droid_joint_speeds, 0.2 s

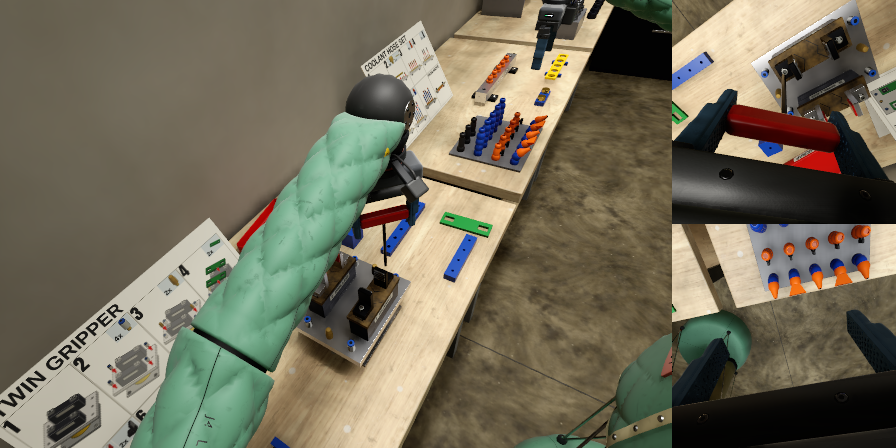R joints 28 98 0 107 -74 114 -161, 513 -671 318, 0 0 -100, 0 -100 0, 110. L joints 106 31 -77 114 -69 103 -137, 600 6 283, 0 0 -100, 70 72 -1, 83. Torso joints 480. Base. Camera 376 408 738, 45 -56 -70, -83 -54 -11

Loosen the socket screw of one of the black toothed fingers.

[-0.01, 0.00, 0.01, 0.00, 0.00, 0.00, 0.00, 0.00, -0.06, 0.02, 0.02, 0.05, -0.08, -0.02, -0.21, 0.45, -0.001, 0.000, 0.000, 0.00]
